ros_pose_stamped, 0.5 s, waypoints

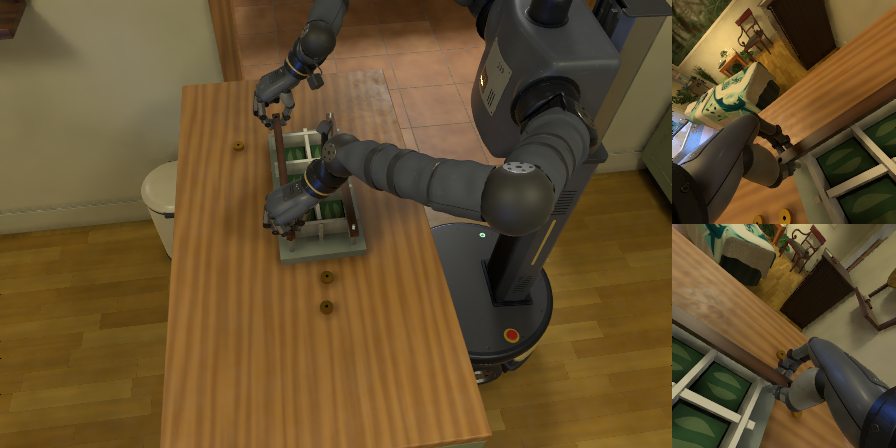R 587 -42 86, 0 0 -100, 100 8 0, 12, tips 15 32 124, 24 59 126, 6 59 125, -10 41 58, -21 40 53. L 562 264 86, 0 0 -100, -100 -8 0, 12, tips 15 -31 124, 24 -59 126, 7 -59 126, -10 -40 58, -21 -41 53. Base. Camera 512 916 930, -4 -61 -79, -100 7 0
right_pose: {position: {x: 0.5869, y: -0.0422, z: 0.0862}, orientation: {x: 0.679, y: 0.734, z: 0.000, w: 0.002}}
right_gripper: {position: 0.0125}
right_thumb: {thumb_x: 0.0149, thumb_y: 0.0316, thumb_z: 0.1239}
right_index: {index_x: 0.0238, index_y: 0.0589, index_z: 0.1256}
right_middle: {middle_x: 0.0064, middle_y: 0.0593, middle_z: 0.1248}
right_ring: {ring_x: -0.0098, ring_y: 0.0406, ring_z: 0.0579}
right_little: {little_x: -0.0214, little_y: 0.0401, little_z: 0.0529}
left_pose: {position: {x: 0.5620, y: 0.2643, z: 0.0861}, orientation: {x: -0.735, y: 0.678, z: 0.001, w: 0.001}}
left_gripper: {position: 0.0125}
left_thumb: {thumb_x: 0.0151, thumb_y: -0.0312, thumb_z: 0.1240}
left_index: {index_x: 0.0245, index_y: -0.0587, index_z: 0.1256}
left_middle: {middle_x: 0.0073, middle_y: -0.0587, middle_z: 0.1255}
left_ring: {ring_x: -0.0096, ring_y: -0.0401, ring_z: 0.0581}
left_little: {little_x: -0.0215, little_y: -0.0405, little_z: 0.0528}
base: {forward: 0.0000, left: 0.0000, turn_left: 0.000}

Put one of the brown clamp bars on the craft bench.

right_pose: {position: {x: 0.6280, y: -0.0136, z: 0.1020}, orientation: {x: 0.679, y: 0.734, z: -0.003, w: -0.001}}
right_gripper: {position: 0.0002}
right_thumb: {thumb_x: 0.0170, thumb_y: 0.0536, thumb_z: 0.1157}
right_index: {index_x: 0.0216, index_y: 0.0469, index_z: 0.1214}
right_middle: {middle_x: 0.0056, middle_y: 0.0494, middle_z: 0.1204}
right_ring: {ring_x: -0.0098, ring_y: 0.0414, ring_z: 0.0566}
right_little: {little_x: -0.0216, little_y: 0.0417, little_z: 0.0512}
left_pose: {position: {x: 0.6033, y: 0.2924, z: 0.1040}, orientation: {x: -0.734, y: 0.679, z: 0.000, w: 0.001}}
left_gripper: {position: 0.0000}
left_thumb: {thumb_x: 0.0174, thumb_y: -0.0534, thumb_z: 0.1158}
left_index: {index_x: 0.0221, index_y: -0.0470, index_z: 0.1213}
left_middle: {middle_x: 0.0054, middle_y: -0.0476, middle_z: 0.1195}
left_ring: {ring_x: -0.0101, ring_y: -0.0417, ring_z: 0.0565}
left_little: {little_x: -0.0214, little_y: -0.0413, little_z: 0.0514}
